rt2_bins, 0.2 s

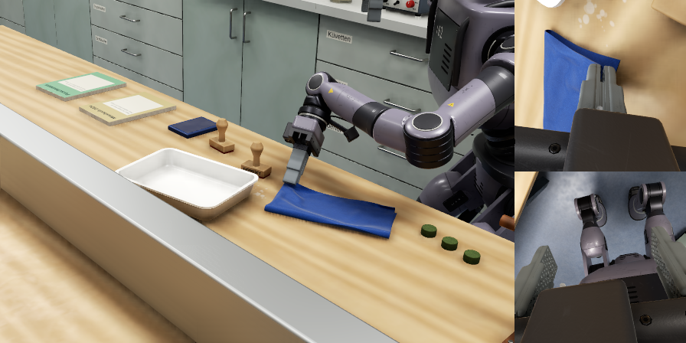R 335 65 322, 0 0 -100, 0 -100 0, 94. L 500 331 26, 30 59 -75, -27 -70 -66, 2. Camera 561 1562 610, 1 -91 -42, -100 -3 4

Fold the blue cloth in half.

0 128 128 128 128 128 128 0 128 128 128 129 129 128 223
